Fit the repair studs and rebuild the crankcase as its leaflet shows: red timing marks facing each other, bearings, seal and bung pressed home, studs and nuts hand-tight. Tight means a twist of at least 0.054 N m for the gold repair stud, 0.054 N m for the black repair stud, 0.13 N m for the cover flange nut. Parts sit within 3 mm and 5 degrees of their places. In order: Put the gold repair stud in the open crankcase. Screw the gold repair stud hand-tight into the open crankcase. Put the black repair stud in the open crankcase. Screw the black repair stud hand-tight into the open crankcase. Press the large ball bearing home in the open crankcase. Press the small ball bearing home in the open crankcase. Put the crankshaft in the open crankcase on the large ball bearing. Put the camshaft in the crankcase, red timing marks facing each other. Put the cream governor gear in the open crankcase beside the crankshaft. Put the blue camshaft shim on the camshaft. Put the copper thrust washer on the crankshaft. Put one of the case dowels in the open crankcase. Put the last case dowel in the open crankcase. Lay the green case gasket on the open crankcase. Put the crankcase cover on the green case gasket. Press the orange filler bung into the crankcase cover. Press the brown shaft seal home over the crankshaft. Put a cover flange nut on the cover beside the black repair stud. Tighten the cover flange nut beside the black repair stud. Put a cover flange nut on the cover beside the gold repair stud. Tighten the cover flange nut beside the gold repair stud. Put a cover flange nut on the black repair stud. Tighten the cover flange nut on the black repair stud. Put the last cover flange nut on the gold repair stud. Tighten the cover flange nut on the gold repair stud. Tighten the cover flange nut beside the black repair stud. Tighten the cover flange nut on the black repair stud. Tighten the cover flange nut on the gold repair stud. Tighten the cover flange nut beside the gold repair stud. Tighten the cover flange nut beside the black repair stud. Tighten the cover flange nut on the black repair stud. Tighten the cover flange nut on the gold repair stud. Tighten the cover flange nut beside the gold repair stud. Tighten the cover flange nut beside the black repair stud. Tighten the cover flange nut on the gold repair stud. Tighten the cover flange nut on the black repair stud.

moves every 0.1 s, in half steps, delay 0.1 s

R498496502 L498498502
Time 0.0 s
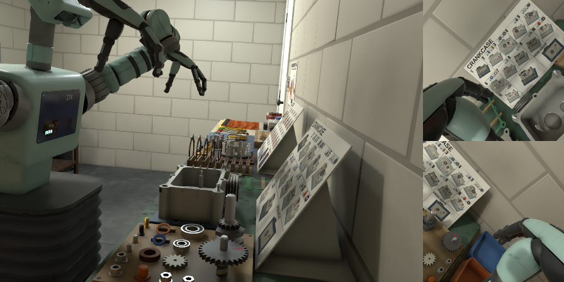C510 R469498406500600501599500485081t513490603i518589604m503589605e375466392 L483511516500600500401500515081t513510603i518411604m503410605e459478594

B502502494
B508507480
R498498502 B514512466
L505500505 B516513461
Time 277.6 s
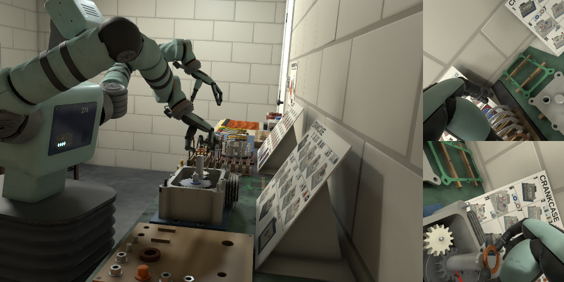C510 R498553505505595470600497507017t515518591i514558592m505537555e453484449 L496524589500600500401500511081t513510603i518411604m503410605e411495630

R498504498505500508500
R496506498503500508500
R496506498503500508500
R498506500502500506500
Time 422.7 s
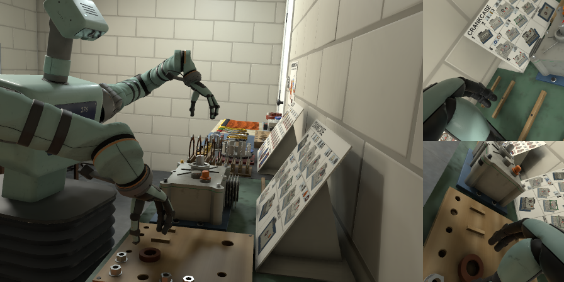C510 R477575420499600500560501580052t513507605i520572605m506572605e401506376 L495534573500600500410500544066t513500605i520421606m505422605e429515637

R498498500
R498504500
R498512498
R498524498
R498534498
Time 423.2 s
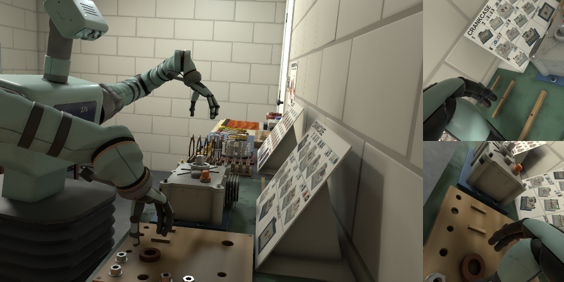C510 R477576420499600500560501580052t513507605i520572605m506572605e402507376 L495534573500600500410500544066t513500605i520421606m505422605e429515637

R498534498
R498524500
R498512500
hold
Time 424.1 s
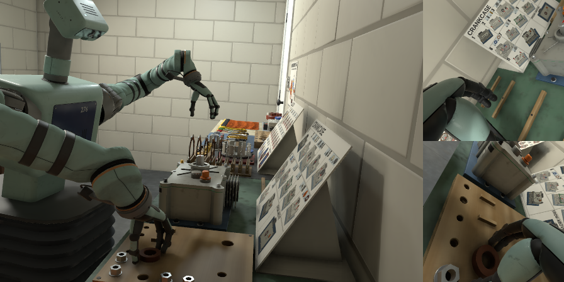C510 R477584420499600500560501580051t513508605i520571605m506571605e404510375 L495534573500600500410500544066t513500605i520421606m505422605e429515637

Rt500504500i500495500m500495500
Rt500504500i500495500m500495500
Rt500504500i500495500m500495500
Rt500504500i500495500m500495500
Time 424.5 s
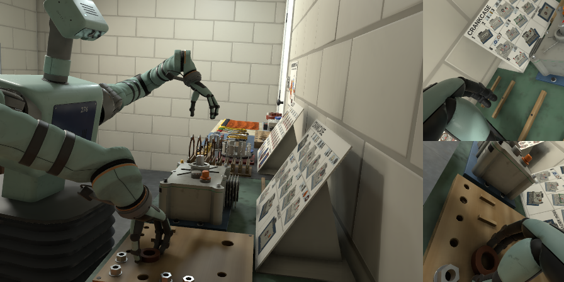C510 R477584420499600500560501580039t513513605i520565605m505565605e404510375 L495534573500600500410500544066t513500605i520421606m505422605e429515637

Rt500501500i500499500m500499500
Rt500506499i500498499m500499499
Rt500510498i499497499m500497499
hold
Rt501510499i499495500m500495499
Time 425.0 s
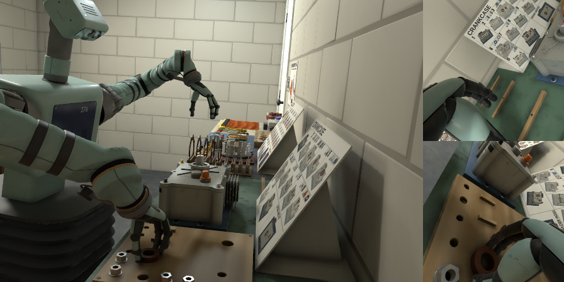C510 R477584420499600500560501580036t513514604i520563605m505563605e404510375 L495534573500600500410500544066t513500605i520421606m505422605e429515637

R498496500
R498492500t501509499
R498486500i500494499
R498480502
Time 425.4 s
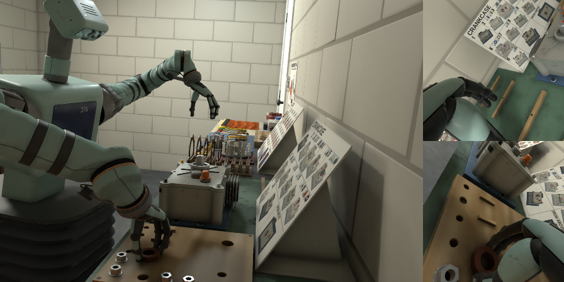C510 R477584420499600500560501580036t513515605i520563606m506563605e404510375 L495534573500600500410500544066t513500605i520421606m505422605e429515637

R498476502
R498476500
R498480500502498500500
hold
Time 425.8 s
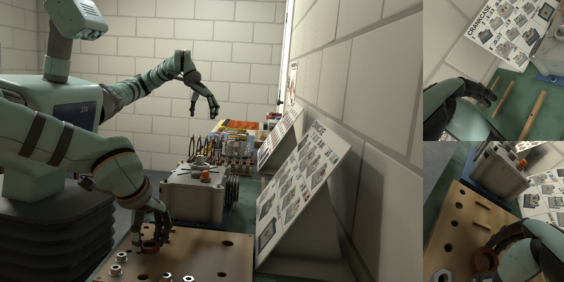C510 R477579420499600500560501580035t513515605i520563605m506563605e402508375 L495534573500600500410500544066t513500605i520421606m505422605e429515637

R498496500500500500500
R498498500
hold
R498490500e500490502
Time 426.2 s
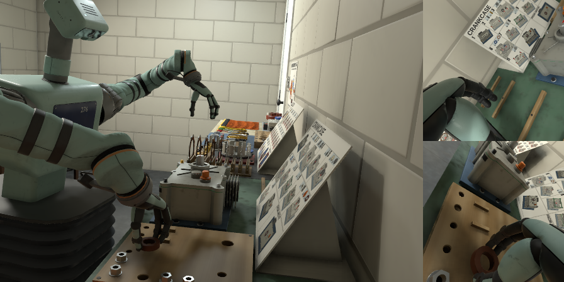C510 R477578420499600500559500581035t513515605i520562605m506563605e402508375 L495534573500600500410500544066t513500605i520421606m505422605e429515637

R496476500
R496452502
R498426500
R500406502
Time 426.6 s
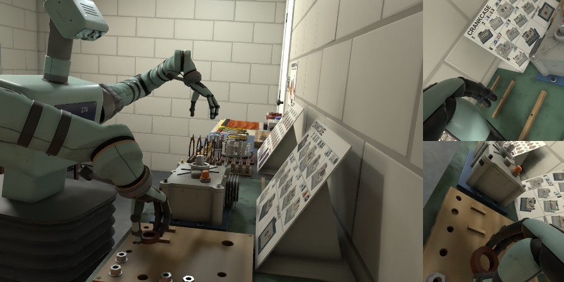C510 R477573420499600500559500581035t513515605i520562605m506563605e401505376 L495534573500600500410500544066t513500605i520421606m505422605e429515637

R501394508500502500500
R504398526500506500500
R512416553500512500500
R517440577500518502500e537464520
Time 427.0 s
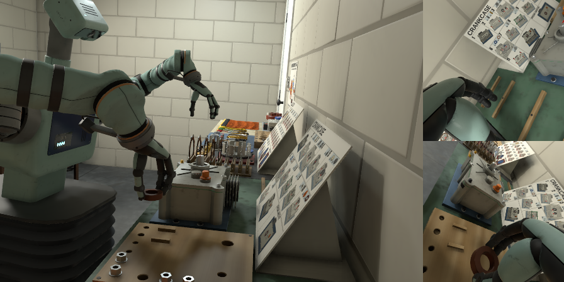C510 R478552423500600500561500579035t513515605i520562605m506562605e398500377 L495534573500600500410500544066t513500605i520421606m505422605e429515637

R520468595500522502500
R521488605500524500500
R521498607502524500500
R521500607502524500500
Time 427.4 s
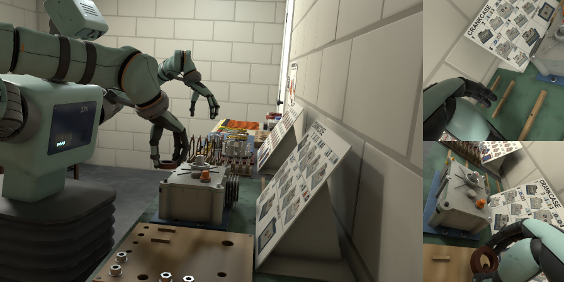C510 R483544442498600499573502568035t513515605i520562605m506562605e409492382 L495534573500600500410500544066t513500605i520421606m505422605e429515637

R521500607500526500500e575452565
R519498607500526500500e574450579
R519498607502524500500e570456587
R517498607502524500500
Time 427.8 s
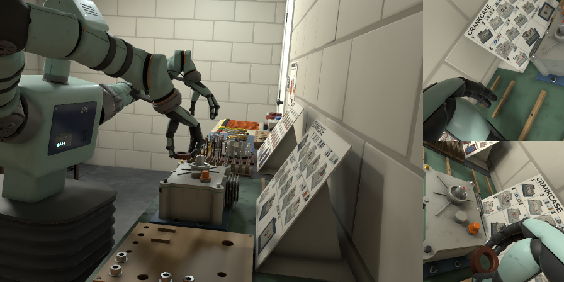C510 R488544466497600500585503553035t513515605i520562605m506562605e426482397 L495534573500600500410500544066t513500605i520421606m505422605e429515637

R515500609500526498500
R517500607500526498500
R519496605502524500500
R518500591502520500500
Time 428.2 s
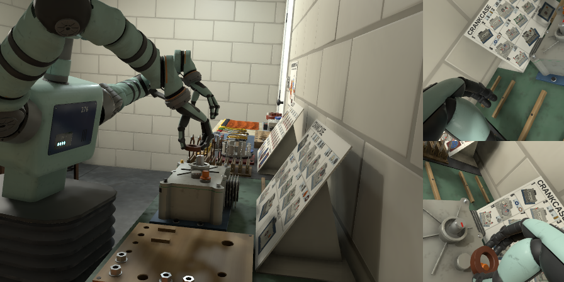C510 R493544490497600500593503535035t513515605i520562605m506562605e439474420 L495534573500600500410500544066t513500605i520421606m505422605e429515637

R513508567502516500500
R505514542502510500500
R499516516
R498512502
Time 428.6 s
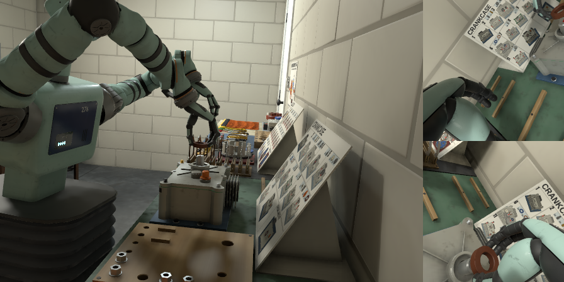C510 R497546506496600501597504524035t513515605i520562605m506562605e444473438 L495534573500600500410500544066t513500605i520421606m505422605e429515637

R498504498500500498500
hold
hold
hold
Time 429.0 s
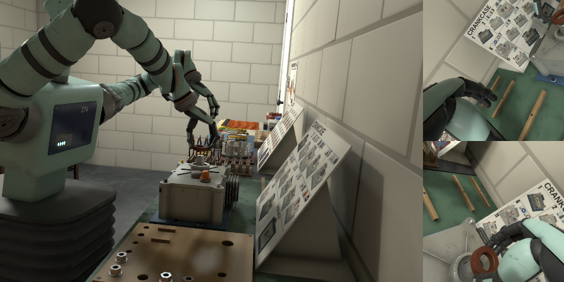C510 R497548507496600501597503523035t513515605i520562605m506562605e445473439 L495534573500600500410500544066t513500605i520421606m505422605e429515637

hold
hold
R498498494
hold
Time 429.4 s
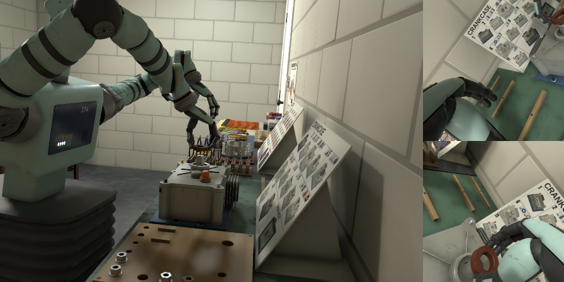C510 R497548507497600501597503523035t513515605i520562605m506562605e445473439 L495534573500600500410500544066t513500605i520421606m505422605e429515637

R496496498
hold
hold
R498500498
R498506498500500502500
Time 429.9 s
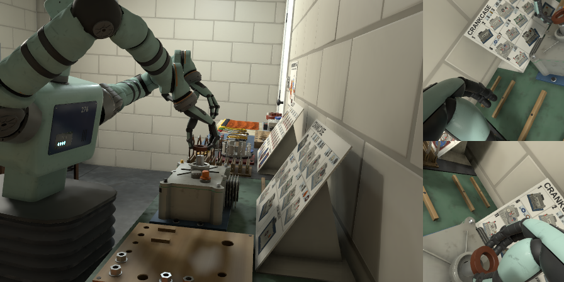C510 R497548506497600501597503523035t513515605i520562605m506562605e445473439 L495534573500600500410500544066t513500605i520421606m505422605e429515637

R498508496500500504500
R500508496
R500508498500500502500
R498508498
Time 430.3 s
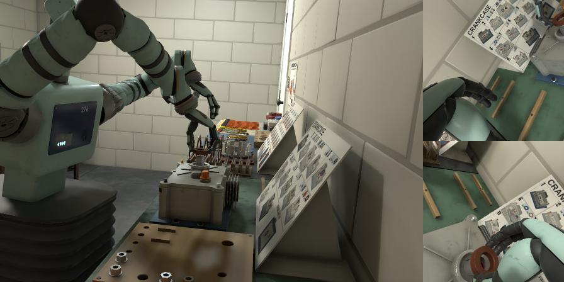C510 R497550506494600501597505523035t513515605i520562605m506562605e446475438 L495534573500600500410500544066t513500605i520421606m505422605e429515637

R496506498
R496506500t502510499i499495499
R498506498
R498506496e502502506
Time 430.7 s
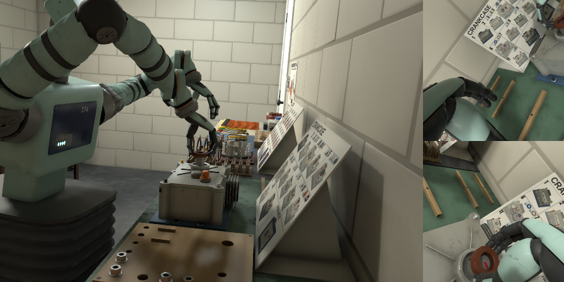C510 R497552506494600501597506523035t513515605i520563605m506562605e447476439 L495534573500600500410500544066t513500605i520421606m505422605e429515637

R498508496
R496506498t500509498i499493499m500495499
R496506498
R496508498
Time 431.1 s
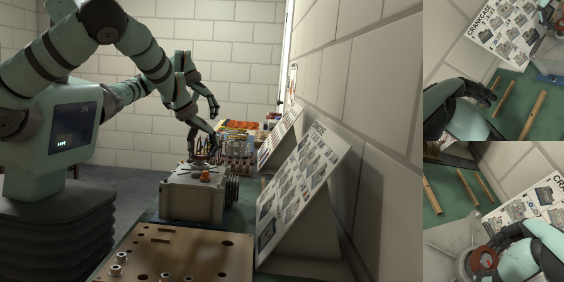C510 R497554506494600501597506523030t514518604i520561605m506561605e447476439 L495534573500600500410500544066t513500605i520421606m505422605e429515637

R496508500
R496506500
R496506498
R496506498
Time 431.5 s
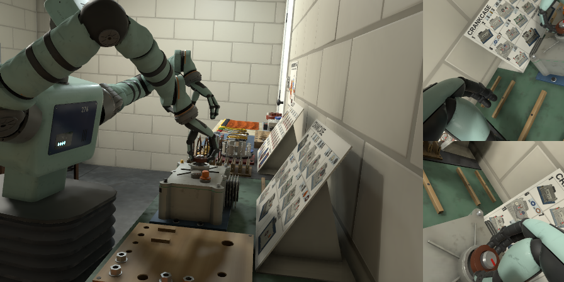C510 R497557506494600501597506523030t513518604i520561605m506560605e448477440 L495534573500600500410500544066t513500605i520421606m505422605e429515637

R496504498
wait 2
Rt501506499i500496499
Rt500503500i500498500m500498500
Rt500501500i500499500m500499500
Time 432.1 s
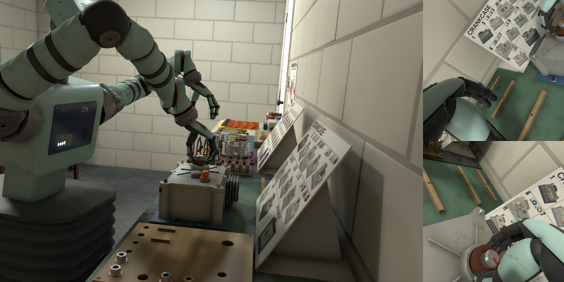C510 R497558506494600501597506523031t513517604i520562605m506561605e448477440 L495534573500600500410500544066t513500605i520421606m505422605e429515637

Rt500500499i499500500m500501500
Rt500499500i499501500
Rt500499500i500501500m500502500
Rt500499500i500501499m500502499
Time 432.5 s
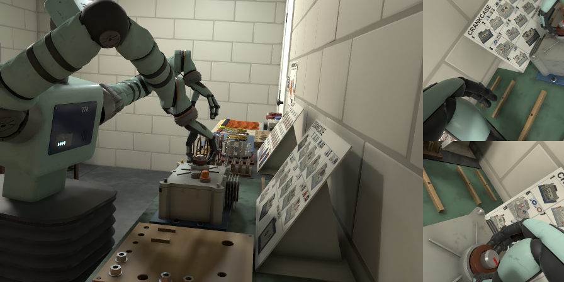C510 R497558506494600501597506523036t513515604i519564605m506563605e448477440 L495534573500600500410500544066t513500605i520421606m505422605e429515637

Ri500501500
Rm500501500
R498490498500500496500
R496482498499500492500
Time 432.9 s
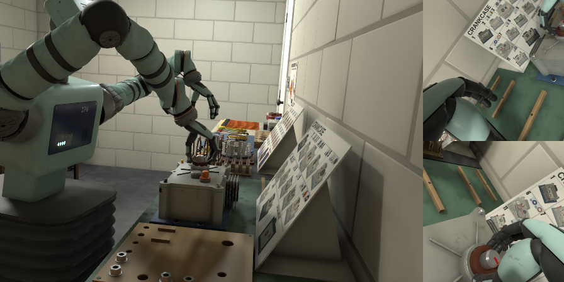C510 R497558506494600501597506523039t513514604i520566605m506565605e448477440 L495534573500600500410500544066t513500605i520421606m505422605e429515637

R496480498499500492500
R498484500500500494500t500499500
R498490500500498496500i500501500
hold
